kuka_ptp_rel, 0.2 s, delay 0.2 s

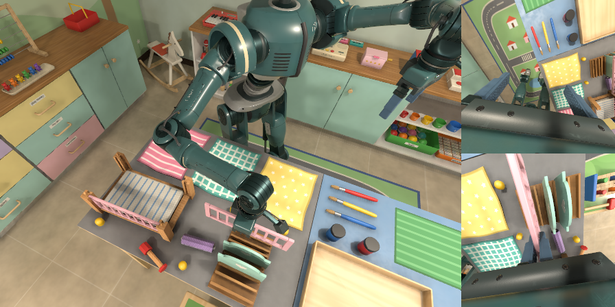R joints 46 60 -35 91 -112 105 -16, 463 -423 184, -1 -2 -100, 55 -84 1, 7. L joints 115 15 -88 74 -69 104 -118, 479 45 429, 0 0 -100, 0 -100 0, 110. Torso joints 456. Base. Camera 620 -605 846, -48 35 -81, 55 84 4

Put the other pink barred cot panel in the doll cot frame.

R: PTP_REL {A1 -7.00, A2 11.33, A3 2.40, A4 6.88, A5 7.31, A6 -6.11, A7 -0.51}
R: GRIP(0.0)
